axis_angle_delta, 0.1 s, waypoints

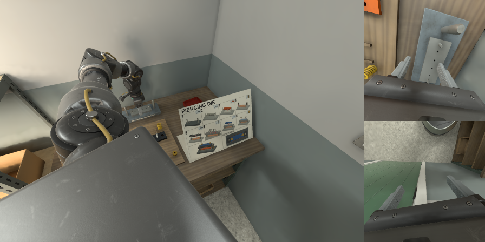R 513 -342 357, 0 0 -100, 0 100 0, 110. L 312 777 69, -2 2 -100, 25 97 1, 68. Base. Head 52 48. Camera 101 62 722, 42 53 -74, 78 -62 0

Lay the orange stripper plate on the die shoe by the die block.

right position: 0.0 0.1 0.1; rotation: -0.20 -0.97 0.13 0.1
left position: -4.9 -2.5 0.6; rotation: -0.97 0.25 -0.03 0.2
base: 0.0 0.0 0.0
head: -0.2 0.0
